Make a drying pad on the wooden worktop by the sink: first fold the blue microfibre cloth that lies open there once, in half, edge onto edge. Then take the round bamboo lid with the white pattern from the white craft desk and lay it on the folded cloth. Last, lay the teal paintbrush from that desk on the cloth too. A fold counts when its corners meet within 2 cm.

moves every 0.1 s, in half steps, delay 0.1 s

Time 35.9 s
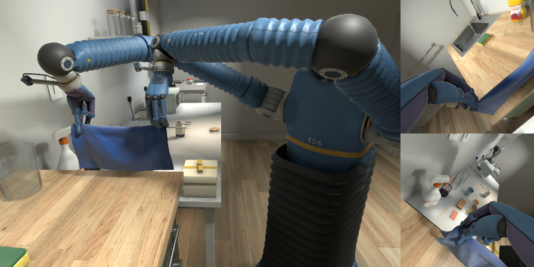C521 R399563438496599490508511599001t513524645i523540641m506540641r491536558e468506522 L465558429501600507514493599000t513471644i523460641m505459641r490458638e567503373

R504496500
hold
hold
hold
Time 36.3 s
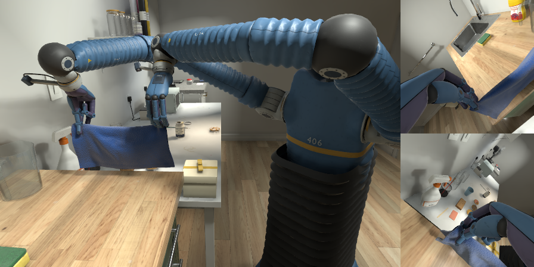C521 R399563439496599490508510599001t513524645i523540641m506540641r491536558e468506522 L465558429501600507514493599000t513471644i523460641m505459641r490458638e567503373

hold
hold
hold
hold
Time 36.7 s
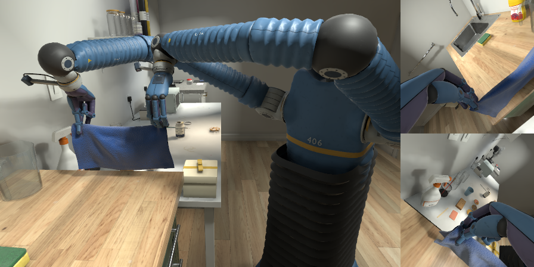C521 R399563439496599490508510599001t513524645i523540641m506540641r491536558e468506522 L465558429501600507514493599000t513471644i523460641m505459641r490458638e567503373

R503502497501500502500 L503502497
R502508490503500501500 L502508490
R501518478504500500500 L501520478
R500528467504500500500 L500530467e497520484
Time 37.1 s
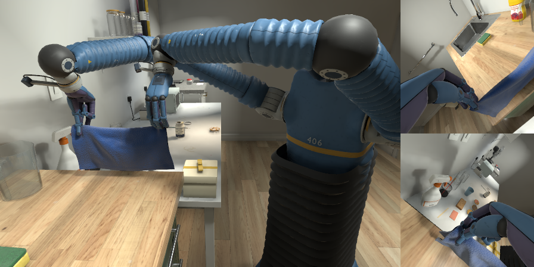C521 R399564438495599491508510599001t513524645i523540641m506540641r491536558e468507521 L465559428501600507514493599000t513471644i523460641m505459641r490458638e567504372

R500536458505500502500 L500540456502500499500e500526476
R501540453506500504500 L499542450503500501500e501530469
R500540447506500504500 L499544445504500500500
R499538445506500504500 L499544441504500500500
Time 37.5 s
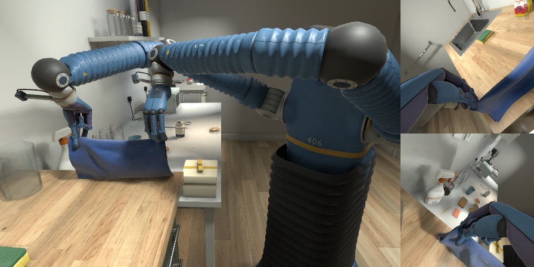C521 R399572430495600495508505600001t513524645i523540641m506540641r491536558e467510511 L464568420501600508514492599000t513471644i523460641m505459641r490458638e568508366

R501540445507500506500 L497546442504500500500
R500540447507500506500 L497546442504500500500
R499538450506500504500 L499544445506500499500
R501538453506500504500 L499544445506500499500e504538470
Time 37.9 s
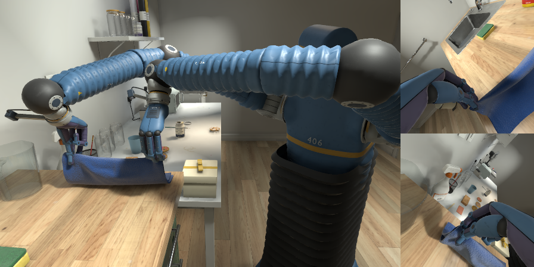C521 R398581419492600500508500600000t513525645i523540641m506540641r491536558e467516497 L463578408502599512514488598000t513471644i523460641m505459641r490458638e570515358

R501538455506500504500 L498544448508500498500e506536471
R501536460506500504500 L499546450509500500500
R500534462504500505500 L500546452509500500500
R501534464504500505500 L501544453511500499500
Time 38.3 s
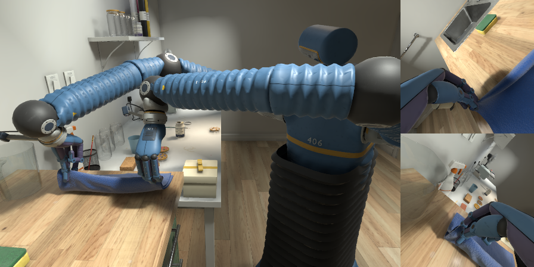C521 R397591409490599506509495600000t514525645i523540641m506540641r491536558e469524482 L462589396502598518514482597000t513471644i523460641m505459641r490458638e573524348

R500530467506500504500 L499540459511500499500
R502528471506500504500 L498534463508500498500
R502518481 L501524473
R502510490 L502512486503500501500
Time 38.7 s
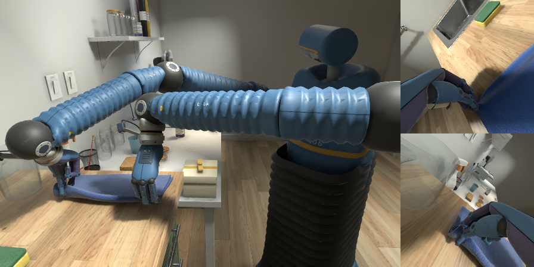C521 R396598402488599510509492599000t514525645i523540641m506540641r491536558e470530474 L461598387504597525514475596000t513471644i523460641m505459641r490458638e575531343

R503500497501500502500 L503502497
L504498498
hold
hold
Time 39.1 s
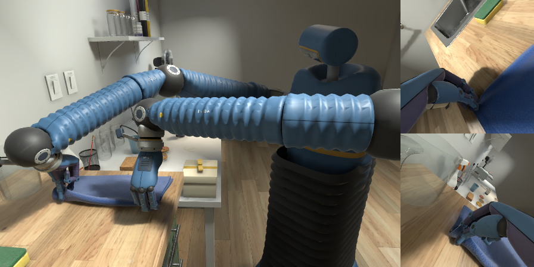C521 R396599401487599510509491599000t514525645i523541641m506540641r491536558e470531472 L461599386503597526514474596000t513471644i523460641m505459641r490458638e575532343

hold
R504496498t505548491i493483490m498483488 L502496499t505452490i493519488m500511494r500499500
R504494498t503532496i497494495m499494494r500498505 L503496497t503469496i497508494m500503497r500496500
R503494497t502510500i500509500m500510500r500496508 L502496495t502492500i500492500m501491501r500489500
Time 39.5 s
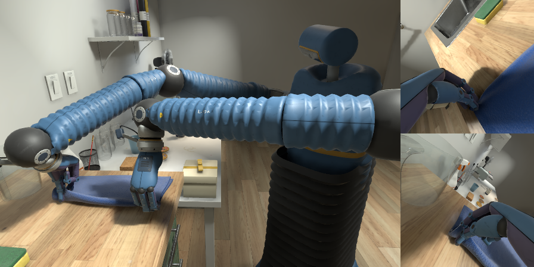C521 R396599401487599510509491599000t514525645i524541641m506540641r491536558e471531472 L461599386503597526514474596000t513470644i523460641m503459641r490458637e575532343

R502494495t501506499i500510501m500511501r500498507 L504494494t502497499i500490501m503491501r500490501
R504494494t501500500i500512501m501513501r500499507 L502494495t502503500i500488501m502489501r500491500e497500503
R504494494t501499500m501508501r500499505 L503494492t501502499i499493500m502494500r500498500
R504492494t500495500i499508500m501507500r500499504 L501494493t500505500i500493500m501494500r500496499
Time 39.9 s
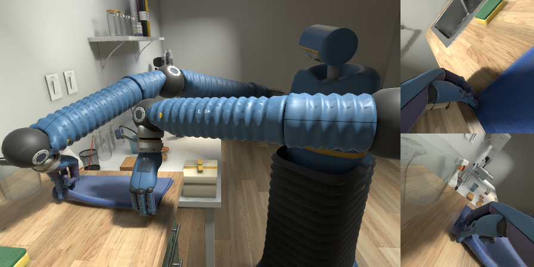C521 R396599400487599510509491599010t515530644i524554642m506555642r491532568e471531471 L461599385503597526514474596007t515469644i523447642m506447642r490447638e576531342

R502494495t500498500i500501500m500501500 L501494493t500502500i500499500m500499500r500498500
R502494495t500495500i500502500m500502500 L502494495t500506500i500497500m499497500r500495500
R502494495t500497500i501500500m499500500 L503494492t500503500i500501500m499500500r500498500
R504492494t500494500i500504500m500504500 L503492492t500506500i500497500m500496500r500496500
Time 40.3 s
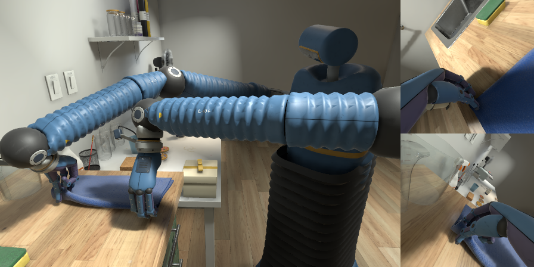C521 R396599398487599510509491599018t515526644i523559642m507559642r491531571e472532469 L461599384503597526514474596014t515472644i523443642m506443642r490443637e576531342

R504492494t500498500i500501500m500501500 L503490492t500503500i500499500m500499500r500499500
R504488494t500495500i500504500m500504500 L504486494t500505500i500496500m500496500r500496500
R504482494497500499500t500498500i500501500m500501500 L502484495497500499500t500502500i500499500m500499500r500499500
R504478494t500495500i500504500m500504500 L501480493496500500500t500505500i500496500m500496500r500496500
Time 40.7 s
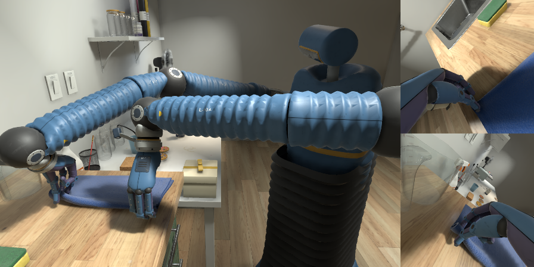C521 R396597397487599510509491599025t515522644i524562642m506562642r491532571e472532467 L461597382503597525514474596021t515476644i523440642m506440642r490439637e577530342

R502476495496500502500t500498500i500501500m500501500 L502476495t500502500i500499500m500499500r500499500
R503476492496500502500t500495500i500504500m500504500 L503474492496500502500t500505500i500496500m500496500r500496500
R504472494496500500500t500499500i500501500m500501500 L504474494495500503500t500502500i500499500m500499500r500499500
R505468502494500501500t500496500i500504500m500504500 L503468501492500502500t500505500i500495500m500496500r500495500
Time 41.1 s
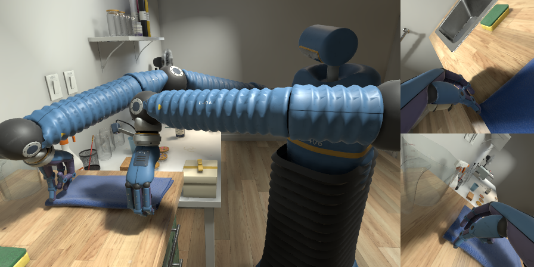C521 R396592395487599507509494599034t515517644i524566642m506566642r491532571e473531467 L460592380503598522514478597029t515481644i523437642m506436642r490436637e577527343

R504458514492500502500t500499500i500501500m500502500e501480513 L503460512489500501500t500501500i500498500m500499500r500499500
R504446527487500501500t500495500i500505500m500505500 L505448526487500501500t500504500i500495500m500496500r500496500
R508442532485498500500t500493500i500507500m500507500 L507442534484500503500t500507500i500494500m500493500r500494500e487460535
R507452530487500501500t500490499i500510500m500509500 L507452530486500502500t500510499i500491500m500490500r500490500e488466532
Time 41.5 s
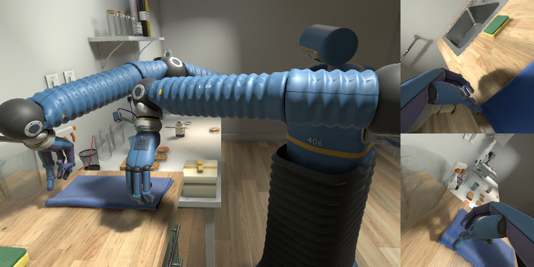C521 R396583399486599499509503600044t515512644i524571642m506571642r491532571e472521477 L461583384502599513514487598039t515485644i523431642m506432642r490431638e576520348

R507468519492500502500t500489499i500510500m500510500 L504468518492500502500t500511499i500490500m500489500r500489500
R503484505496500500500t500489498i500510500m500510500 L503486505t500511499i500489500m500489500r500489500
R502492499t500493499 L502494499498500501500t500509499i500491500m500491500r500491500
Lt500506499m500495500
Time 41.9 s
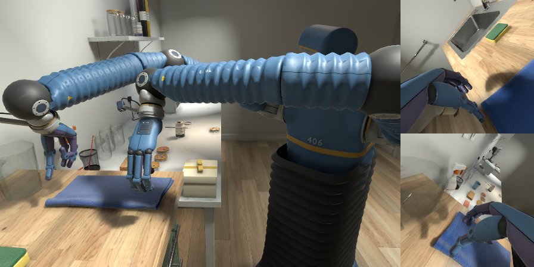C521 R396579401486599494509507599067t515501643i524582642m506582642r491532571e471518481 L461580386501600509514491599063t515497643i523420642m506419642r489419638e576517350

hold
hold
R503496503
L504496500
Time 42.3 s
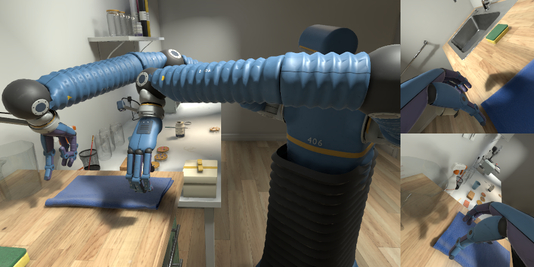C521 R396579401486599494509507599070t515499643i524584642m506584642r491532571e471518482 L461579387501600508514492599070t515501643i523416642m506416642r489415638e576516350

R504488500 L504488498e492516497
R504476500e497508488 L503476501e488528492
R504462500e498502490 L504464500e487526491
R503454503499500503500e499494489 L505458502e489516494
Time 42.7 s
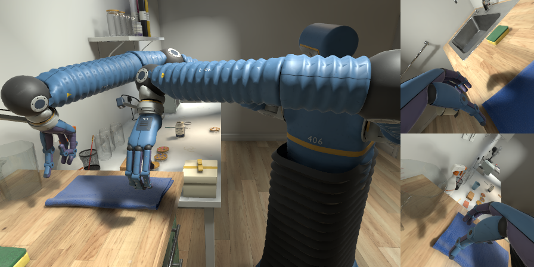C521 R396575401486599494509507599070t515499643i524584642m506584642r491532571e471517483 L461575386501600508514492599070t515501643i523416642m506416642r489415638e575519348

R505448502e504490485 L504452500e488512497
R504450500e505490482 L503452501e488510499
R504452498e506486480 L502452499e490500502
R504456500e506484480 L502456499e491494504
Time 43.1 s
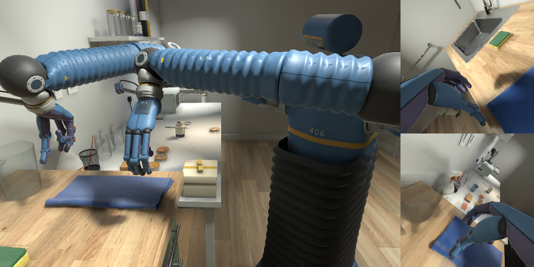C521 R396565401485599494509507599070t515499643i524584642m506584642r491532571e472511483 L461565387501600508514491599070t515501643i523416642m506416642r489415638e574518348

R504460500e506486480 L504462500e493492503
R503458501e508482479 L503458501e494488505
R504458500e510480478 L503460501e494488505
R504464500e507484477 L504466498e494492505
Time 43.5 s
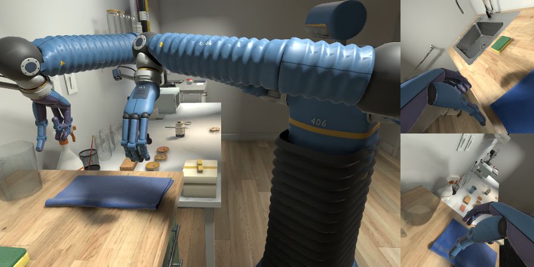C521 R396557401485599494508507599070t515499643i524584642m506584642r491532571e473504482 L461557387501600508514491599070t515501643i523416642m506416642r489415638e574514348

R502460499e507482477 L504460498e494490505
R503454501e509476476 L502454499e492486506
R505458502e510478478 L503458501e490486507
R505466502500500500500e507486477 L505468502e492492506
